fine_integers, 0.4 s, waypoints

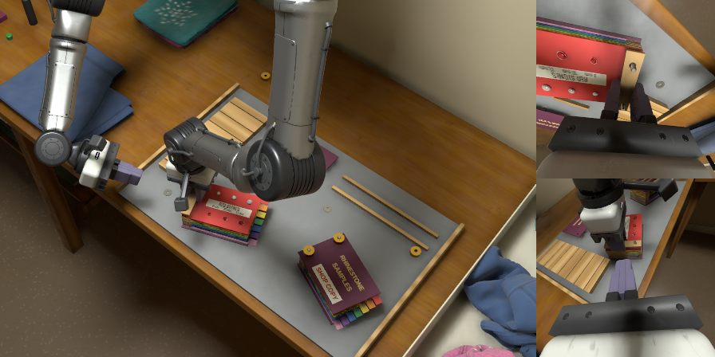R 304 26 949, -63 68 -37, 74 68 0, 0. L 208 100 892, 0 0 -100, 54 -84 0, 19. Base. Camera 651 893 2185, -37 -45 -81, -78 63 0
30424,2611,94934,-8026,-18246,-5415,0,20830,9969,89231,30141,8789,18,1889,0,0,0

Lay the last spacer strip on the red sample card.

30419,2615,94935,-8025,-18240,-5401,0,20772,9980,88465,30154,8777,36,3389,2,13,0
